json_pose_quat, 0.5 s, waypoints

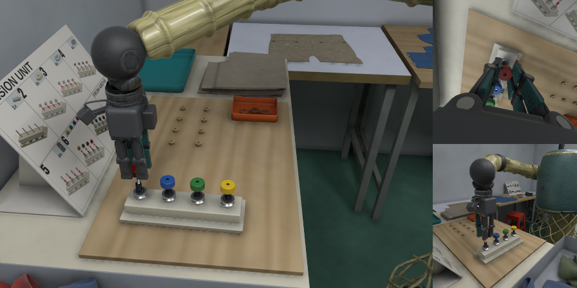R 791 354 931, -1 0 -100, 39 -92 0, 23. Base. Camera 374 843 1426, 36 -73 -58, -90 -44 0
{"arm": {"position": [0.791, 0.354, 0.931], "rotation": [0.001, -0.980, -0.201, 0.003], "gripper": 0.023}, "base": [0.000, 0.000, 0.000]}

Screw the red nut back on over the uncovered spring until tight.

{"arm": {"position": [0.791, 0.354, 0.924], "rotation": [0.001, -0.980, -0.201, 0.000], "gripper": 0.018}}
